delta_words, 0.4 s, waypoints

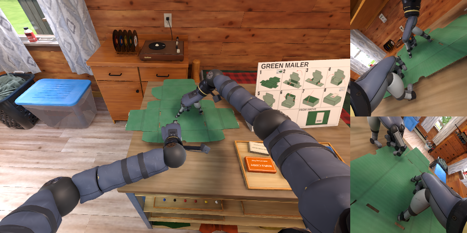R 68 559 557, 1 100 3, -99 1 -14, 74, tips 13 -13 121, 15 108 123, 6 44 75, -10 40 67, -21 39 60. L 1 557 416, -2 93 38, 6 38 -92, 27, tips 16 -18 106, 16 -78 108, 6 -44 74, -10 -40 66, -22 -39 59. Base. Head -12 46. Camera 571, 0 72 70, 100 0 0

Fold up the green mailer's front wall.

R right 3 down 21 near 5 tipnear 1 ccw 1 tipright 1 close 15t506505502i509499501m500500500r500500500l500500500 L up 18 away 12 tipaway 11 tipleft 1 close 3t501498498m500500500r500500500l501500500
